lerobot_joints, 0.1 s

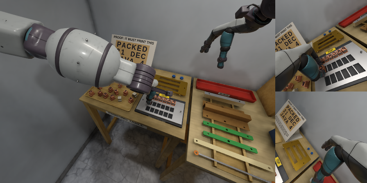R joints 87 65 -28 119 -115 94 -142, 684 -369 257, 0 0 -100, 100 0 0, 119, tips 21 -14 152, 30 130 154, 6 130 155. L joints 137 25 -114 124 50 -65 94, 613 -89 52, 0 0 -100, -94 35 0, 5, tips 22 -39 153, 24 -74 155, 9 -56 79. Torso joints 345. Base. Head -3 46. Camera 242 -4 496, 70 -3 -72, -5 -100 0
{"right_j1.pos": 87.2, "right_j2.pos": 64.6, "right_j3.pos": -28.0, "right_j4.pos": 119.1, "right_j5.pos": -115.5, "right_j6.pos": 94.1, "right_j7.pos": -142.0, "right_grip.pos": 100, "right_thumb_x.pos": 21.3, "right_thumb_y.pos": -13.5, "right_thumb_z.pos": 151.9, "right_index_x.pos": 30.0, "right_index_y.pos": 129.6, "right_index_z.pos": 153.6, "right_middle_x.pos": 5.7, "right_middle_y.pos": 130.2, "right_middle_z.pos": 154.5, "left_j1.pos": 136.9, "left_j2.pos": 24.7, "left_j3.pos": -114.4, "left_j4.pos": 124.5, "left_j5.pos": 49.9, "left_j6.pos": -64.6, "left_j7.pos": 93.7, "left_grip.pos": 5, "left_thumb_x.pos": 21.8, "left_thumb_y.pos": -39.0, "left_thumb_z.pos": 152.8, "left_index_x.pos": 23.9, "left_index_y.pos": -73.7, "left_index_z.pos": 155.1, "left_middle_x.pos": 8.9, "left_middle_y.pos": -56.1, "left_middle_z.pos": 78.8, "t1.pos": 344.9, "forward.pos": 0.0, "left.pos": 0.0, "turn_left.pos": 0.0, "pan.pos": -2.8, "tilt.pos": 45.8}

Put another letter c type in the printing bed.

{"right_j1.pos": 87.1, "right_j2.pos": 64.7, "right_j3.pos": -28.0, "right_j4.pos": 119.1, "right_j5.pos": -115.5, "right_j6.pos": 94.0, "right_j7.pos": -142.0, "right_grip.pos": 100, "right_thumb_x.pos": 21.3, "right_thumb_y.pos": -13.4, "right_thumb_z.pos": 152.0, "right_index_x.pos": 30.0, "right_index_y.pos": 129.5, "right_index_z.pos": 153.6, "right_middle_x.pos": 5.7, "right_middle_y.pos": 130.2, "right_middle_z.pos": 154.5, "left_j1.pos": 136.8, "left_j2.pos": 24.4, "left_j3.pos": -114.2, "left_j4.pos": 124.2, "left_j5.pos": 50.0, "left_j6.pos": -64.7, "left_j7.pos": 93.7, "left_grip.pos": 0, "left_thumb_x.pos": 23.3, "left_thumb_y.pos": -52.3, "left_thumb_z.pos": 149.0, "left_index_x.pos": 25.9, "left_index_y.pos": -60.0, "left_index_z.pos": 150.8, "left_middle_x.pos": 8.8, "left_middle_y.pos": -56.2, "left_middle_z.pos": 78.8, "t1.pos": 344.9, "forward.pos": 0.0, "left.pos": 0.1, "turn_left.pos": 0.0, "pan.pos": -2.9, "tilt.pos": 45.8}
